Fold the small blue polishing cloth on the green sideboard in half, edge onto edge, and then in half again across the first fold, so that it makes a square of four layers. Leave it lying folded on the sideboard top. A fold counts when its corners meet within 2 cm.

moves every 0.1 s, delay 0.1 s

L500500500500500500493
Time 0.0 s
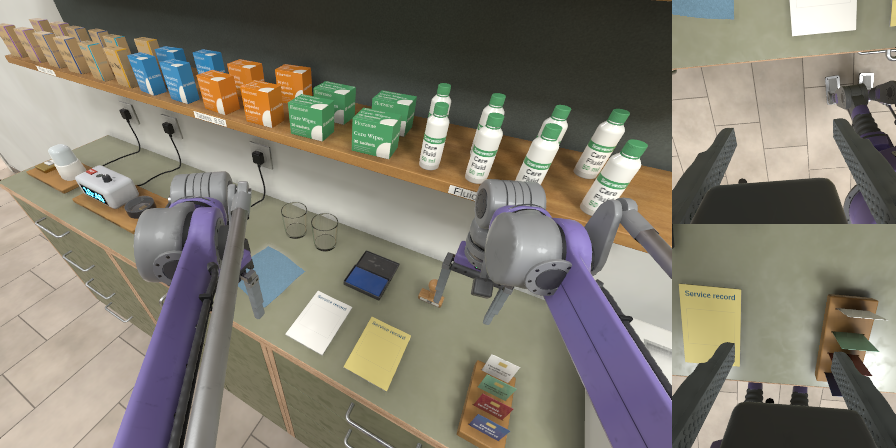C542 R561631337500600500587500451080e549561234 L458629338500600500587500451080e473558235

L502505508500495500500
L505512521500487500485
L509521535500479500500
L512528545500473500489
L513531550500470500500
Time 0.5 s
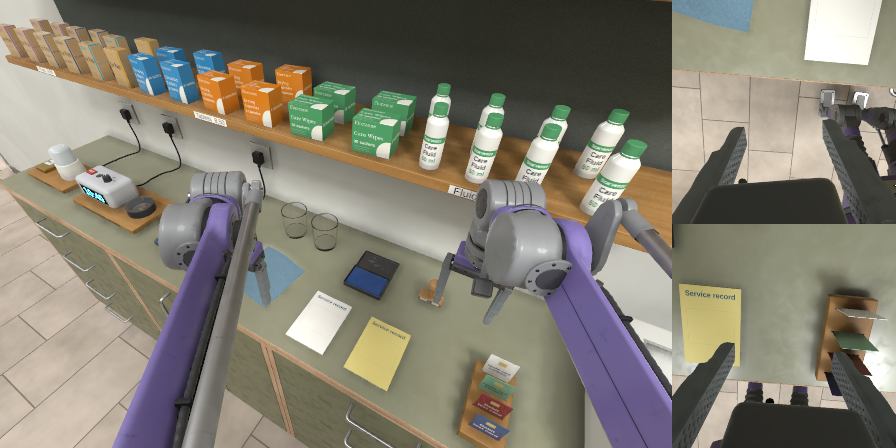C542 R561631337500600500587500451080e549561234 L462637351500600500597500477052e471556249

L514532551500468500489
L514533551501468500500
L513534550501468500492
L513535549501468499500
L512536548501468499500
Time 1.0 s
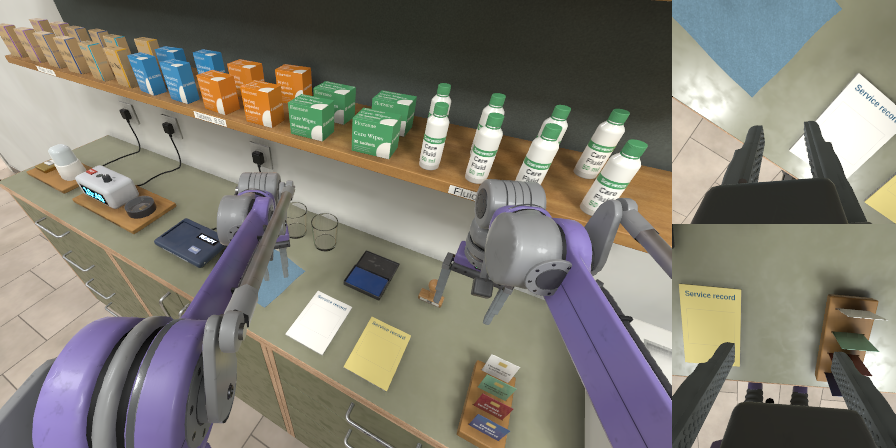C542 R561631337500600500587500451080e549561234 L469655378500600500594500535033e470562279

L512538547500468500500
L512539546500468500500
L510535538501473500500
L507527527501480500500
L504516515501488500500
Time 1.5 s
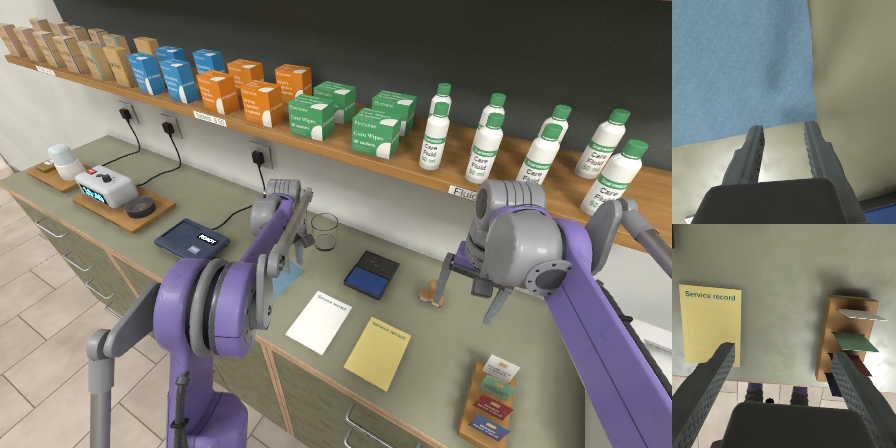C542 R561631337500600500587500451080e549561234 L474674399500600500565500576033e471575302

hold
L500501501500499500500
hold
hold
L500500499
L500502497
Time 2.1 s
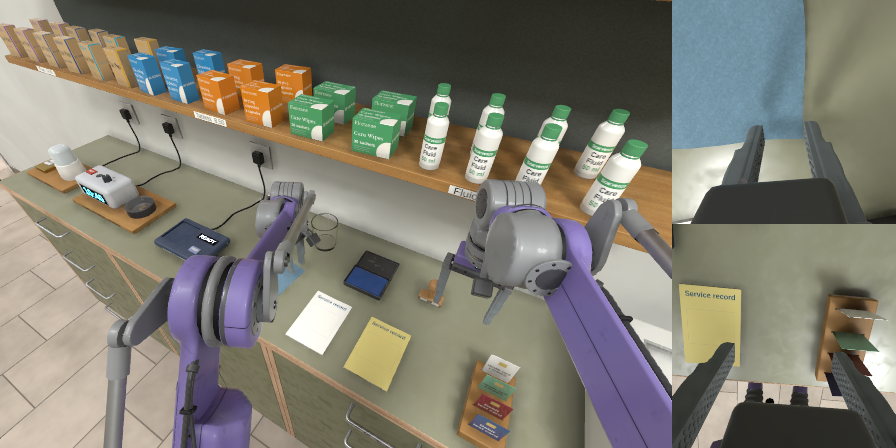C542 R561631337500600500587500451080e549561234 L474675401500600500561500579033e471577304

L501504497
L501505497
L501505497
L500505497
L500504497
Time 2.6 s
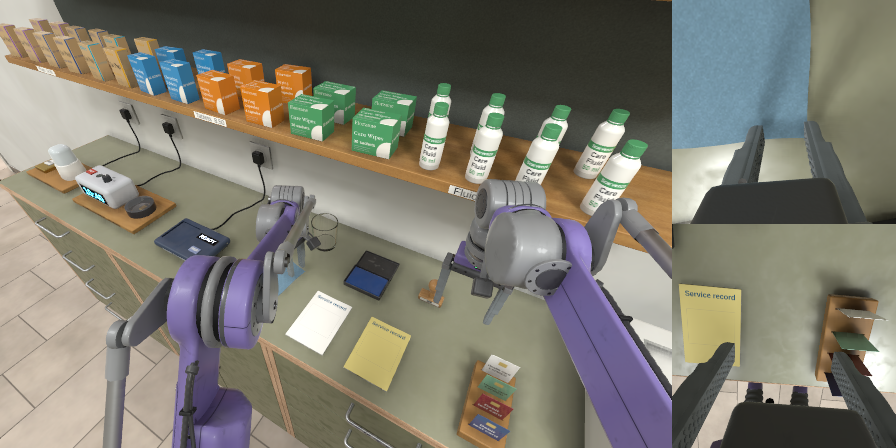C542 R561631337500600500587500451080e549561234 L475678399500600500561500579033e472577304

L500504499
L500504500
L500504500
L500503500
L500503500
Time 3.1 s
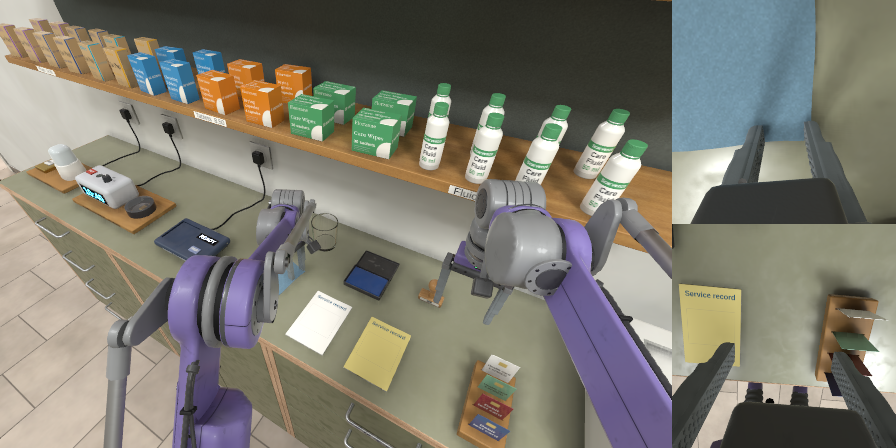C542 R561631337500600500587500451080e549561234 L475680399500600500561500579033e472577304

L500504500
L500504500
L500500500
hold
hold
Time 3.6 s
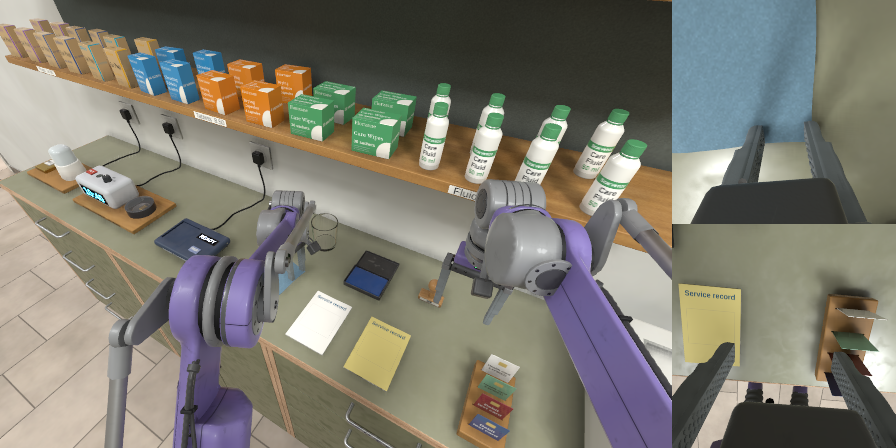C542 R561631337500600500587500451080e549561234 L475680399500600500561500579033e472577304

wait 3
L501501500500501499500
L501502500500501499493
L500502499
L499502498500500500490
L498502498500500500495
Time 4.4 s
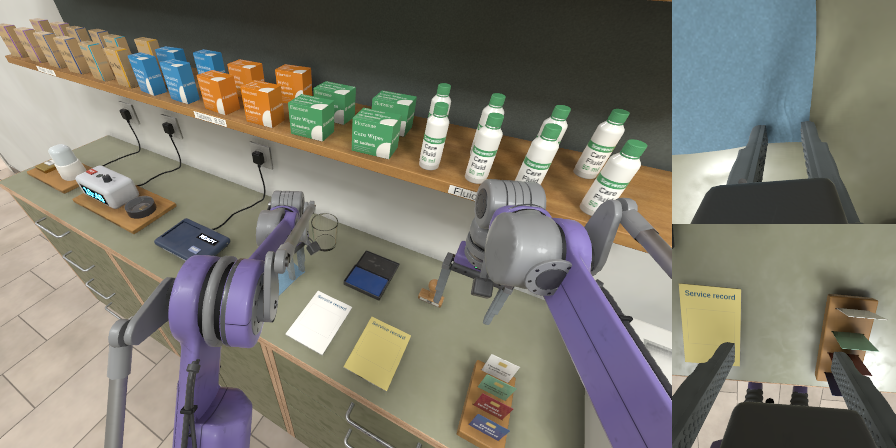C542 R561631337500600500587500451080e549561234 L475680399500600500562500579023e471577304

L498502498500500500492
L498502497
L498502497500500500496
L497502498
L497502498500500500497
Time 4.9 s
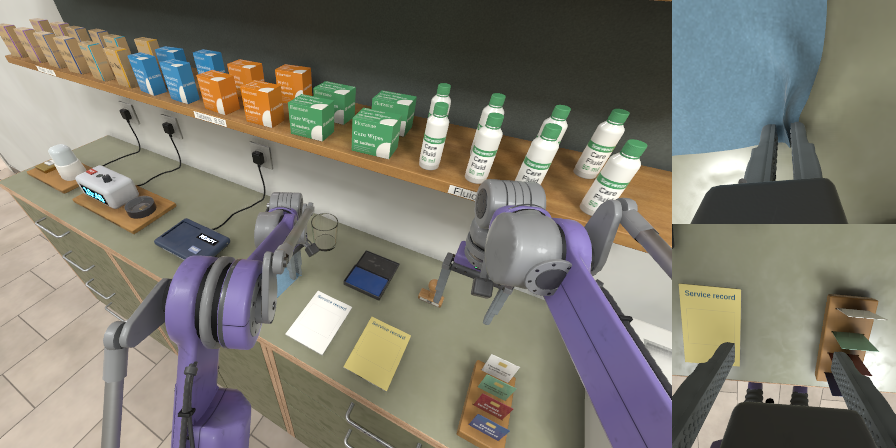C542 R561631337500600500587500451080e549561234 L474680397500600500562500579011e471576303

L497502497
hold
L499502499
L499502499500500500495
hold
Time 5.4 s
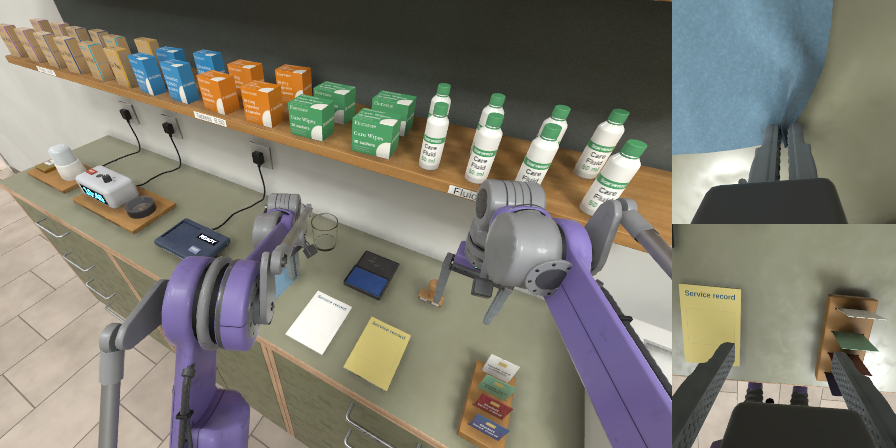C542 R561631337500600500587500451080e549561234 L473680397500600500562500579003e471576303

hold
hold
L499491499503500497500
L498480497507501494500
L496476494509500493500
L494478492508500494500
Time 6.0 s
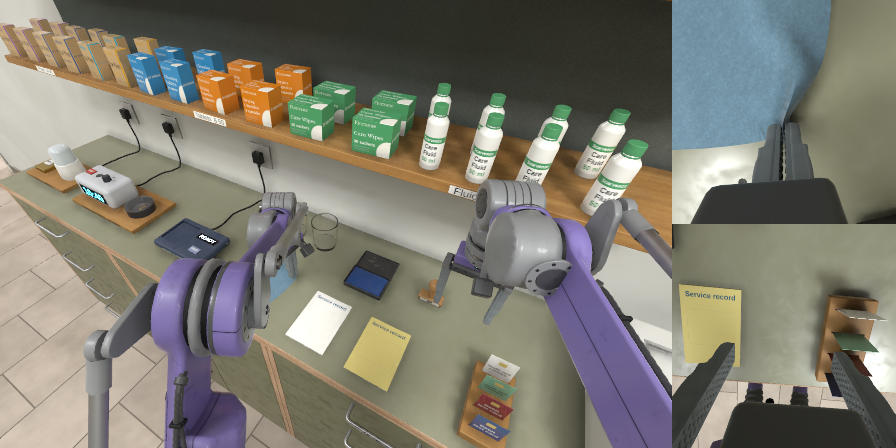C542 R562631337500600500587500451080e549561234 L472675395506600506562491578002e470570295

L492482491508500494500
L491485489508500493500
L489490487508500493500
L489493487507500494500
L494497492505500497500
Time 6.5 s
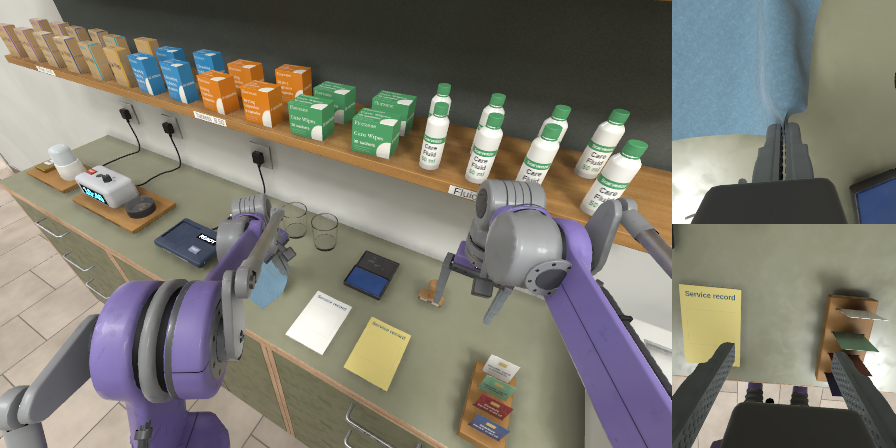C542 R562631337500600500587500451080e549561234 L468667390517596521560473575002e467563283

L498499497502500499500
hold
hold
hold
L495502493503501497500
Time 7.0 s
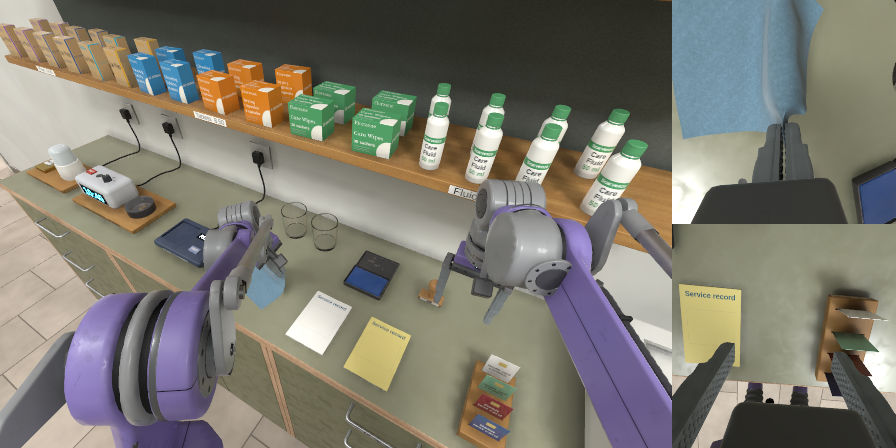C542 R561631337500600500587500451080e549561234 L466666388519595524559470575002e467563281

L489504486506503495500
L487507483507503494500
L489509484506503494500
L491512487506503494500
L493513490506503494500
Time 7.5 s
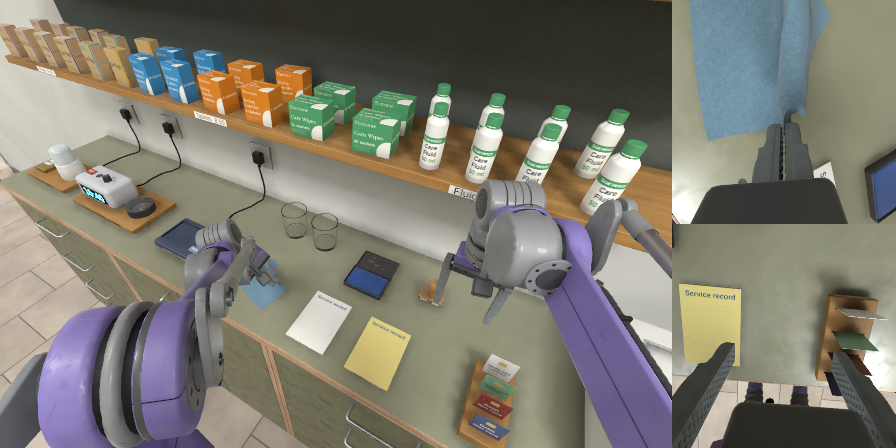C542 R562631337500600500587500451080e549561234 L461670381529590532559457568002e466561277

L494514492506503495500
L496515494505502495500
L498514496504502496500
L499511498503502497500
L499507500502501498500
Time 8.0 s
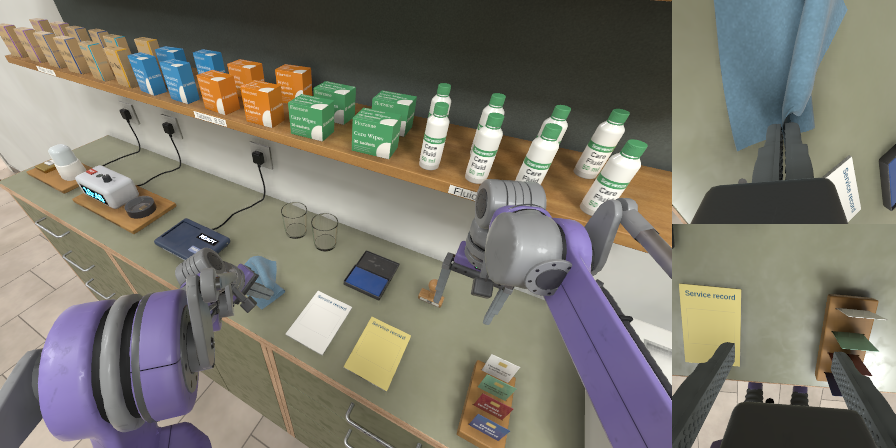C542 R561631337500600500587500451080e549561234 L459677378538584539558445561002e463563282

hold
L500500500
hold
L500500500500500500514
L502498502
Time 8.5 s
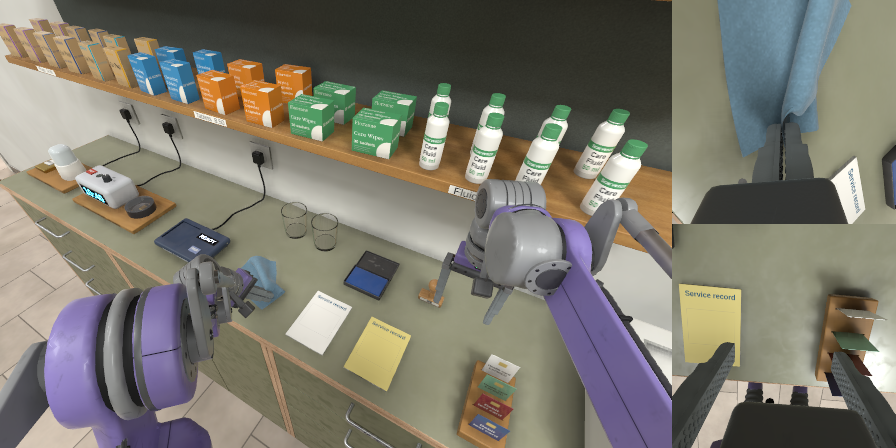C542 R561631337500600500587500451080e549561234 L459678378539583540557444560002e462563282

L503497503
L503498502
L501497502
L496489501
L493480503498500502506
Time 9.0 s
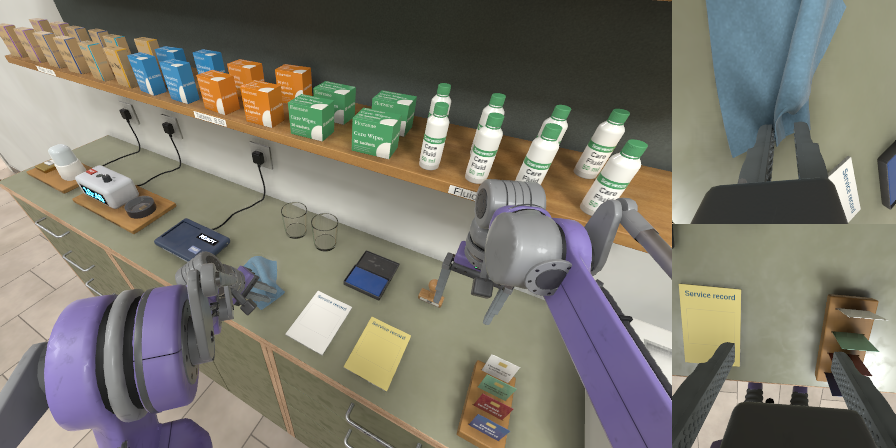C542 R561631337500600500587500451080e549561234 L460676379539583540557444560016e463562281

L493477517492500508500
L495479533487500513506
L498488544484500515500
L499497547484499516500
L499503548484499516500
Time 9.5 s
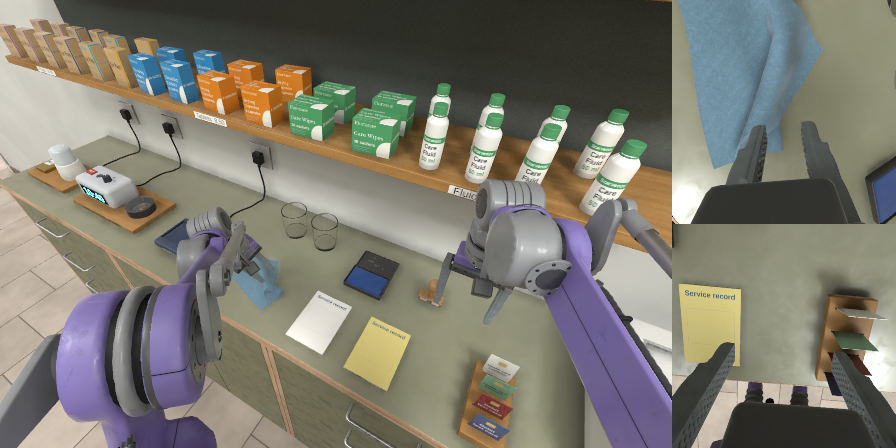C542 R561631337500600500587500451080e549561234 L457667393522595522565469569028e464567291

L498506546485500515500
L498507536488500512500
L498506525492500509503
L499503512
hold
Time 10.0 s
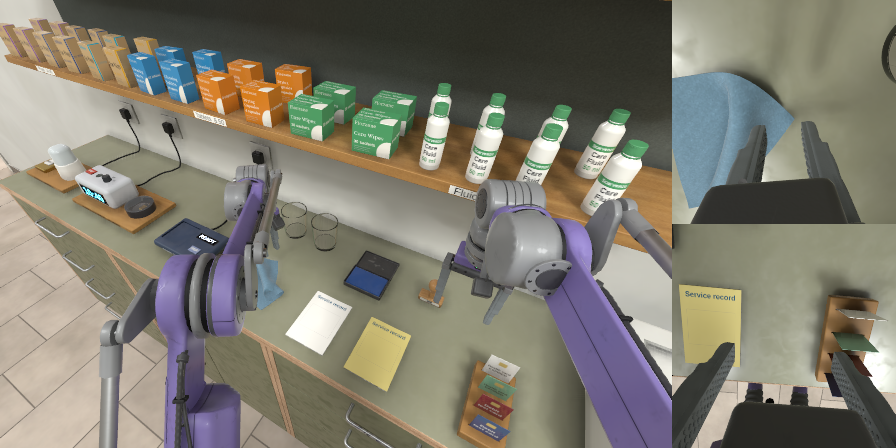C542 R562631337500600500587500451080e549561234 L456670412501600500569500573028e464583311

L499500500
hold
hold
hold
hold
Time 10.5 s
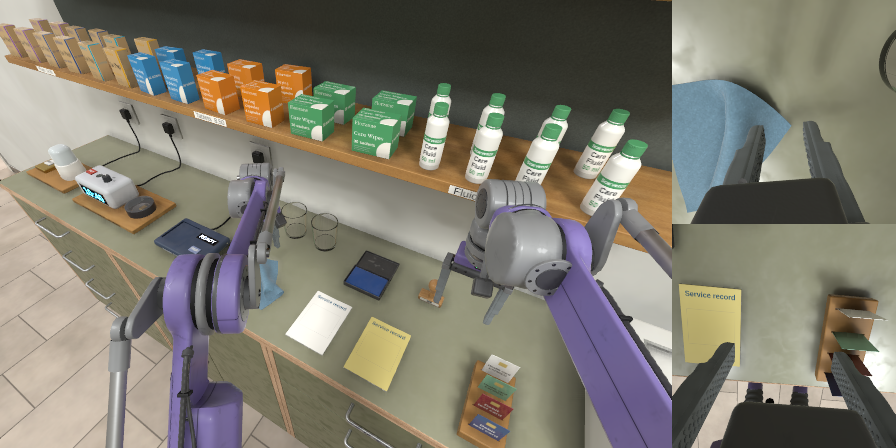C542 R562631337500600500587500451080e549561234 L456670412501600500569499573031e464583311

L502505497500498501500
L504510495500496501500
L505515495500495500500
L505518495499494500500
L503516497499495500500
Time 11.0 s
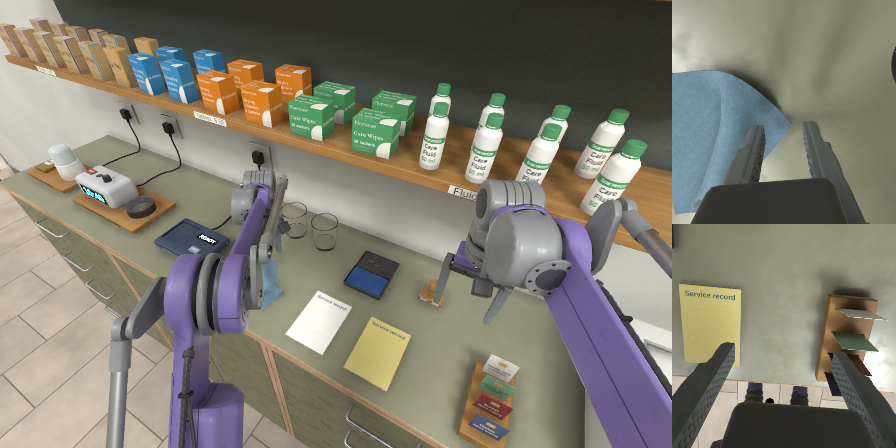C542 R561631337500600500587500451080e549561234 L457676410500600500563500577031e465583311

L501512499500496500500
L500510500
L500508500
L500505500
L500502499500500500493
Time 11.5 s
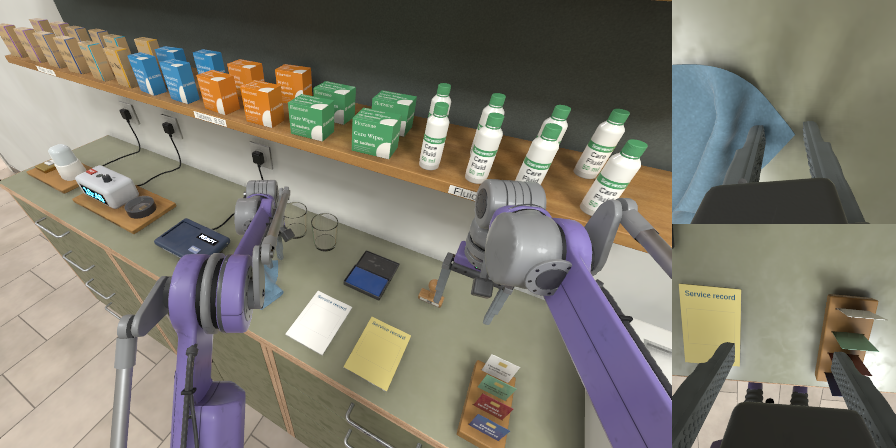C542 R561631337500600500587500451080e549561234 L458680410500600500561500580031e465584312

hold
L499502498500500500491
L498502498
L497502497500500500493
L497502497
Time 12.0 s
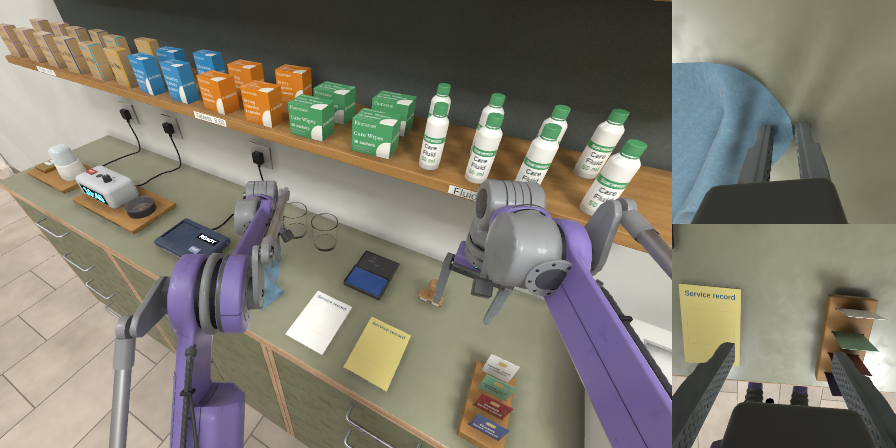C542 R561631337500600500587500451080e549561234 L457680409499600500560501580011e465584312

L498502498500500500497
L498502498
L498502498
L498502498500501500495
hold
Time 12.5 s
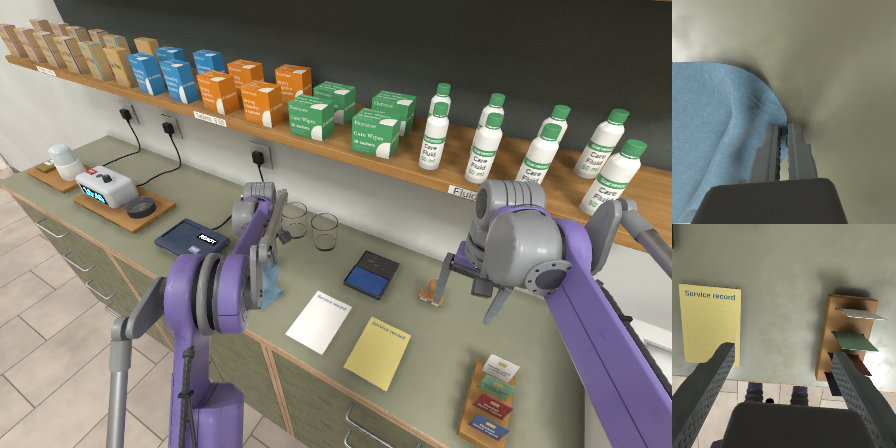C542 R561631337500600500587500451080e549561234 L456680408499600500561501579002e465583311

L499502500500500500500
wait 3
L498491499502505497500
L496480498504510494500
L492476496504511493500
L489478494504511493500
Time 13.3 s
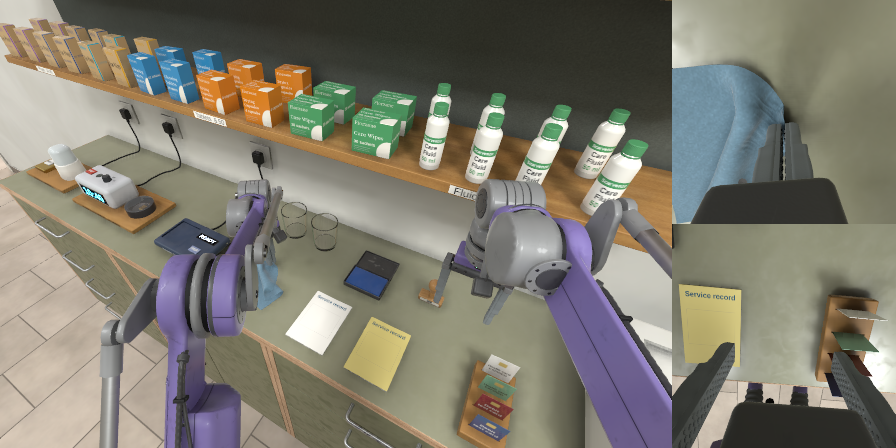C542 R562631337500600500587500451080e549561234 L455675407505600503568494574002e463579307

L485481493505512493500
L482485492505512492500
L479490491504512492500
L479494491504511493500
L487497494503507496500
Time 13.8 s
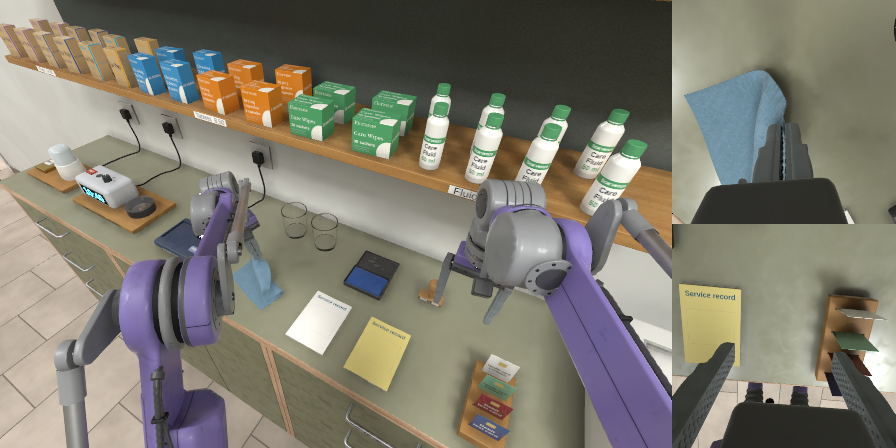C542 R562631337500600500587500451080e549561234 L446667403520598509580479557002e458575301

L495499498
L500500500
hold
L499501499500501499500
L491502496502505497500
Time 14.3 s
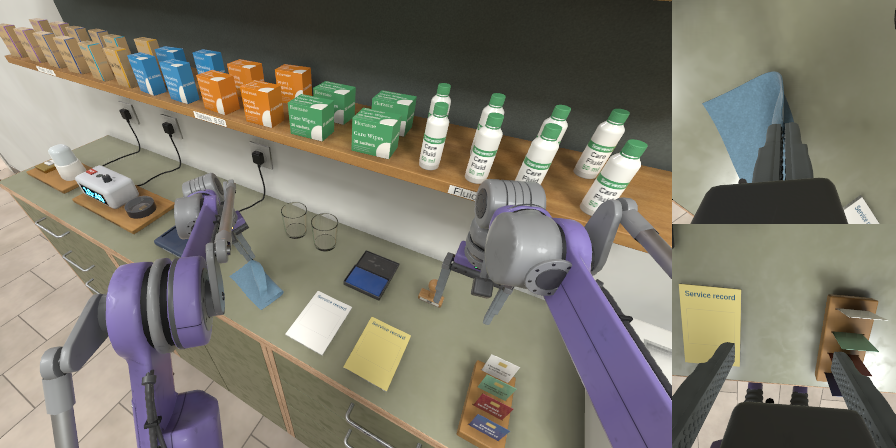C542 R561631337500600500587500451080e549561234 L444666402522597510581476553002e457574301

L483504493503508494500
L481507492504510493500
L482509493504510493500
L485512494504510493500
L488514496504509494500
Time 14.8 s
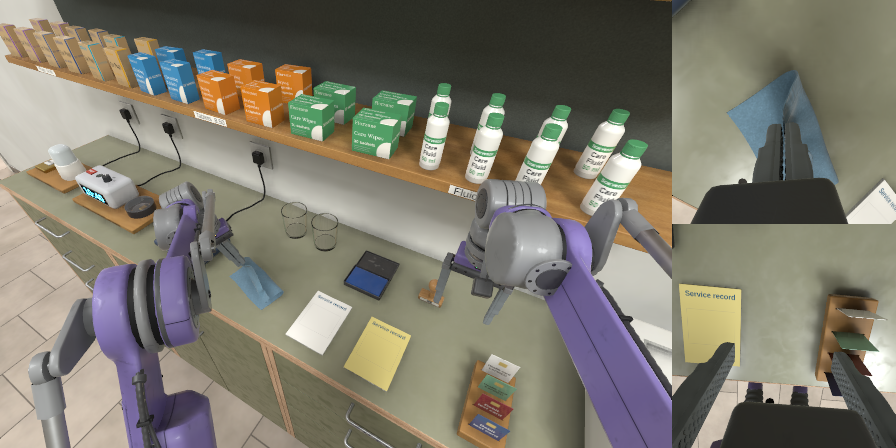C542 R562631337500600500587500451080e549561234 L435670398534593511585464538002e451576302

L491515497504509494500
L494514497503508494500
L497513498502507495500
L498512499502506496500
L499507500
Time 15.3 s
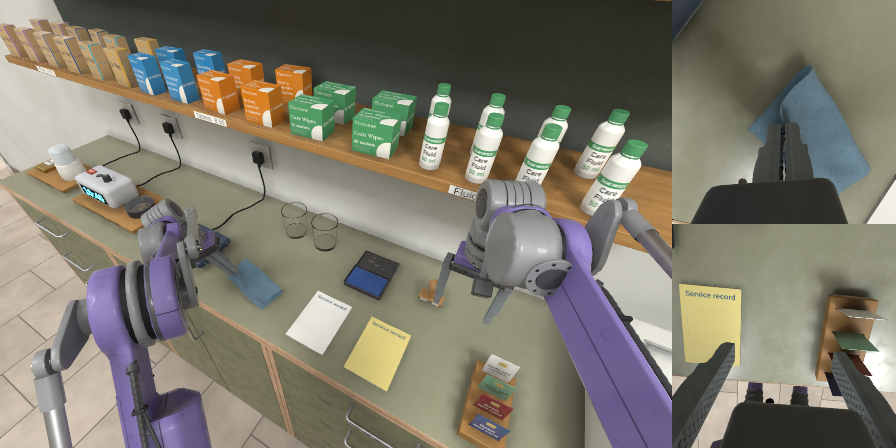C542 R561631337500600500587500451080e549561234 L432677397545588511585453523002e446581306

hold
hold
L503498500500500500514
L505497501500500500515
L505498501
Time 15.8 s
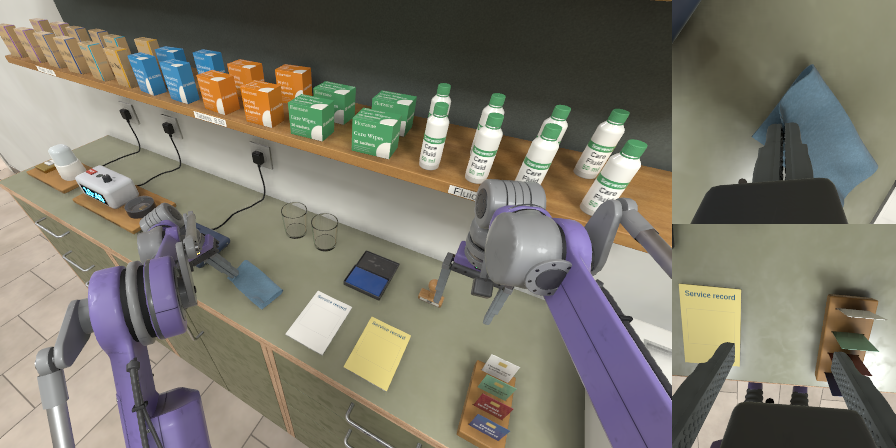C542 R561631337500600500587500451080e549561234 L432678397547588511585452521003e446581306

hold
L500500500
L499499500
L498495499
L497489497501502500500
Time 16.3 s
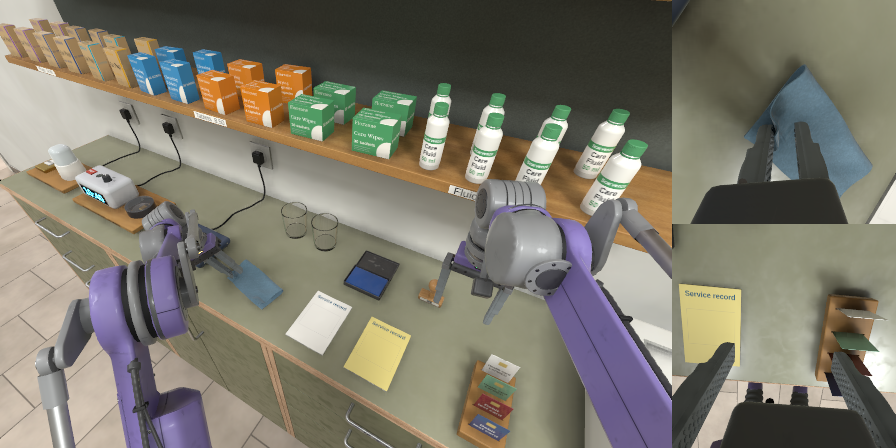C542 R562631337500600500587500451080e549561234 L433677397547588511585452521017e446581306

L499484494502508502500
L503482490503516505504
L509485486504523507500
L512489485505527508507
L514493484506529509500
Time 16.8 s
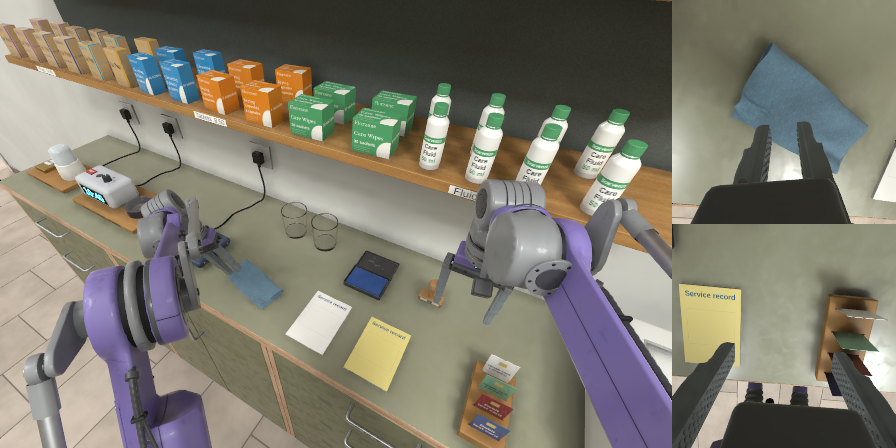C542 R561631337500600500587500451080e549561234 L435669391540591502591460490024e450576302

L515495483506530509500
L516497483506530509500
L516499483506530509505
L516501483506530509500
L516502483505530509500
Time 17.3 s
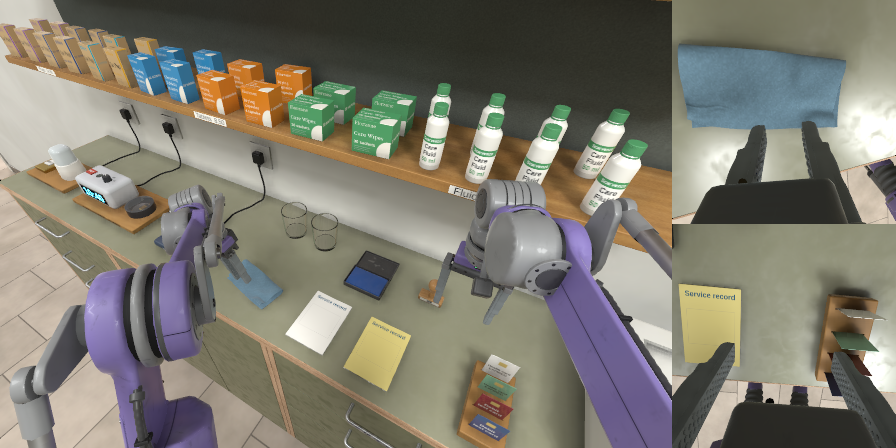C542 R561631337500600500587500451080e549561234 L444668382523597495576479439029e459569294

L516502483505530509500
L516503483506530509500
L515503483506530509500
L514504483506528509500
L511504486504522507500
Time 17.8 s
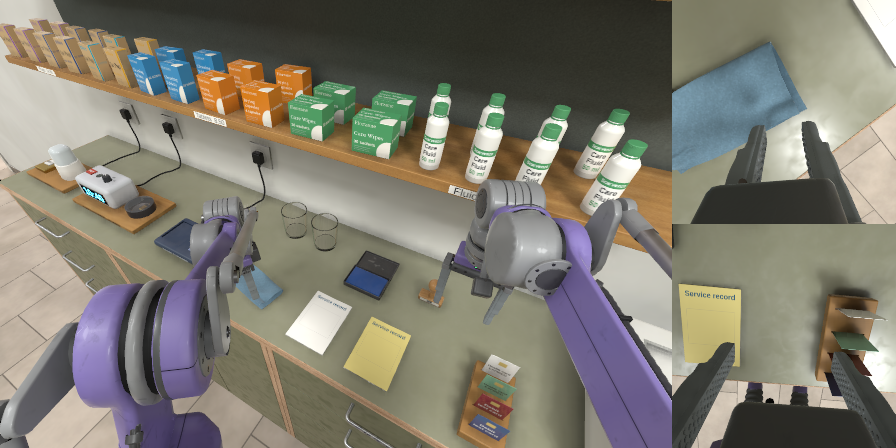C542 R561631337500600500587500451080e549561234 L452669373504600498534497406029e466563283

L508503491503516504500
L504501496501509502500
hold
L500500500
hold
